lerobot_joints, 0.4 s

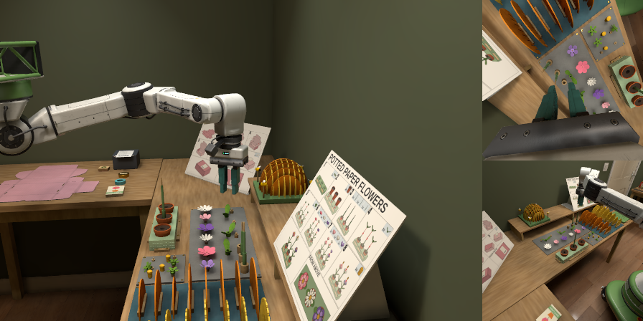R joints 44 101 92 80 78 90 56, 469 -606 1025, -1 1 -100, -1 100 1, 24. Torso joints 374. Base. Camera -579 -1016 1445, 90 32 -29, 33 -94 -1
{"j1.pos": 43.6, "j2.pos": 101.1, "j3.pos": 92.3, "j4.pos": 80.3, "j5.pos": 78.1, "j6.pos": 90.0, "j7.pos": 55.6, "grip.pos": 25, "t1.pos": 374.1, "forward.pos": 0.0, "left.pos": 0.0, "turn_left.pos": 0.0}

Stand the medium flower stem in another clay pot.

{"j1.pos": 53.6, "j2.pos": 95.2, "j3.pos": 96.0, "j4.pos": 66.4, "j5.pos": 82.5, "j6.pos": 86.7, "j7.pos": 59.8, "grip.pos": 25, "t1.pos": 374.1, "forward.pos": -0.1, "left.pos": 0.0, "turn_left.pos": 0.0}
